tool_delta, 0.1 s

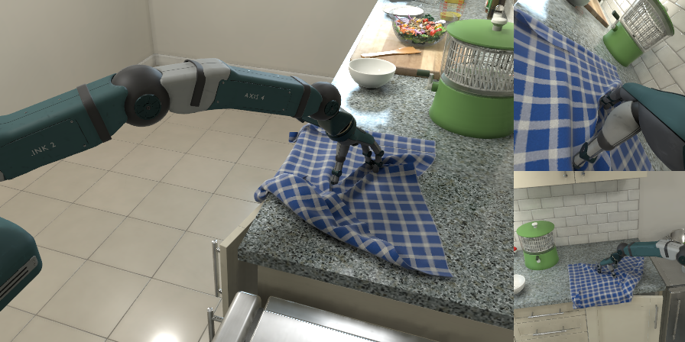R 229 599 911, 5 100 -6, 85 -1 52, 96, tips 16 -10 124, 21 103 125, 4 103 126. Camera 1523, 0 55 84, 100 -1 0

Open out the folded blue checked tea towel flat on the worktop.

R505503501498493489500t500500500i500500500m500499501
